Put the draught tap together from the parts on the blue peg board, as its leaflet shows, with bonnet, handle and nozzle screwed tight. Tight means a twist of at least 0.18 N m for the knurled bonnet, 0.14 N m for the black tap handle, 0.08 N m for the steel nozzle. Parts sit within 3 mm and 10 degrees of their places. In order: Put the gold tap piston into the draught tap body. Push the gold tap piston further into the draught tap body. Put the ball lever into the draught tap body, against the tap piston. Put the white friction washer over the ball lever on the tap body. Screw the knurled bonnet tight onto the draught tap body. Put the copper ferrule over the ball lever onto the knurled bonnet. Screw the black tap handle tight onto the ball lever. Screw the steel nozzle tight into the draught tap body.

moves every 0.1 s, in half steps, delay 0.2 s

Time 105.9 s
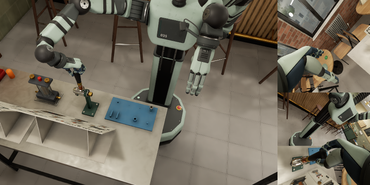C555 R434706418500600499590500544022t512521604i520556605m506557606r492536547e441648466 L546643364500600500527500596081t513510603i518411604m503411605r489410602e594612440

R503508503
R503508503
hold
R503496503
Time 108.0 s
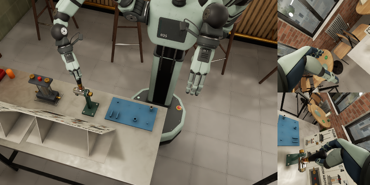C555 R434708418500600500535500406022t513521604i520555605m505556605r492536547e458620480 L546643364500600500527500596081t513510603i518411604m503411605r489410602e594612440

R504498500500606500500
R504500500501606502500
R505500502503608501500
R505500502500608500500
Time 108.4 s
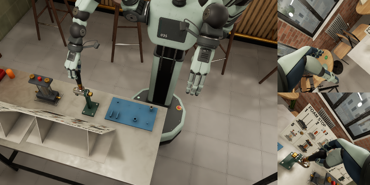C555 R433708418500600500458500409022t514521604i520555605m505556605r492536547e476611478 L546643364500600500527500596081t513510603i518411604m503411605r489410602e594612440

R504500500500608500500
R504500500501608502500
R503500501501608502500t501520494e528538444
R503500501500608500500
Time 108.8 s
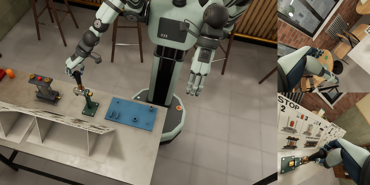C555 R434708418500600500405500467022t514521604i520556605m505556605r492536547e497613465 L546643363500600500527500596081t513510603i518411604m503411605r489410602e594612440

R503500501502608499500
R503500501502608499500
R501500502500608500500
R502500504500610500500
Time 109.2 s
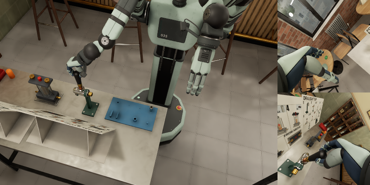C555 R434708418500600501411500545022t513521604i520556605m505556605r492536547e500621454 L546643363500600500527500596081t513510603i518411604m503411605r489410602e594612440

R502500504499610498500
R503500503499608498500
R503500503501608497500
R503502503501608497500e432560480
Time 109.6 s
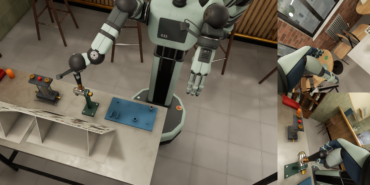C555 R434708418500600500471500596022t512521604i520556605m505556605r492536547e490632444 L546643363500600500527500596081t513510603i518411604m503411605r489410602e594612440

R503502503499608498500
R503502503499608498500e420526516
R503500503499608498500e414512534
R502500504499604498500e417504544
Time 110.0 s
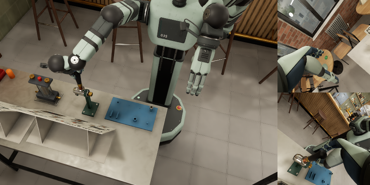C555 R434708418500600500548500588022t512521604i520556605m505556605r492536547e476643440 L546643363500600500527500596081t513510603i518411604m503411605r489410602e594612440

R503500503499590498500t504520494
R503498503499570498500e448508532
R503498503499540498500
hold
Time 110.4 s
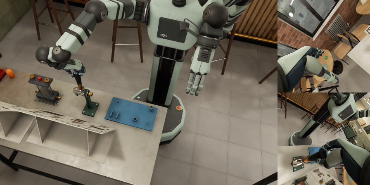C555 R434708418500600500594500535022t512521604i520556605m505556605r492536547e460643448 L546643364500600500527500596081t513510603i518411604m503411605r489410602e594611440

hold
R503500503t502515496i499492498m500492497
R502500504498496501500t501505499i500497499m500497499
R502500504498494501500t499500500i500501500m500501500
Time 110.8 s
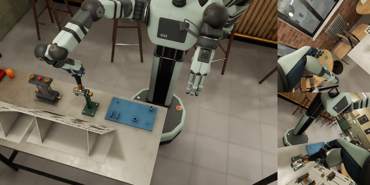C555 R434708417500600500597500524022t513521604i520556605m505556605r492536547e456644451 L546643363500600500526500596081t513510603i518411604m503411605r489410602e594612440

R502500504500490500500t500499500
R503500503500470500500i500501500m500501500
R503500503500444500500t500499500i500501500m500501500
R503498503501418502500t500497500i500503500m500503500
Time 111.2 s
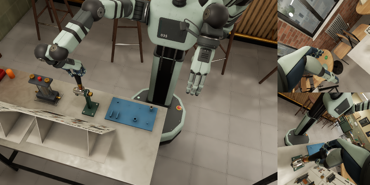C555 R434708418500600499595500531026t513519604i520557605m505558605r492536547e457643451 L546643364500600500527500596081t513510603i518411604m503411605r489410602e594612440

R504498500499400503500t500494500i500507500m500507500r500499502
R506496499498394501500t500494500i500507500m500507500r500498505
R504496500500392500500t500496500r500498505
R503498501500392500500r500499505
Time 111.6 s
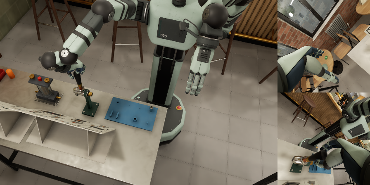C555 R434709418500600499558500581035t513515604i520562605m505563606r492535548e467641445 L546643363500600500527500596081t513510603i518411604m503411605r489410602e594612440

R503498501500392500500r500500504
R503498501498392501500
R503496501498392501500
R503496501500394500500
